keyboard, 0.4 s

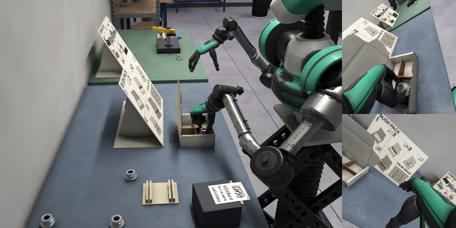R 148 530 1443, 0 100 0, -100 0 -6, 96, tips 15 -12 123, 21 106 124, 4 106 125, -13 107 122, -28 104 102. L 123 663 1137, 0 100 0, 62 0 -78, 13, tips 14 -27 124, 15 -65 125, 6 -44 63, -10 -43 56, -22 -41 51. Base. Camera 717, 0 47 89, 100 1 0

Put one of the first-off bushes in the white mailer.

L> a1 f15 s1 x13 thumb 2 -1 0 index 0 -1 1
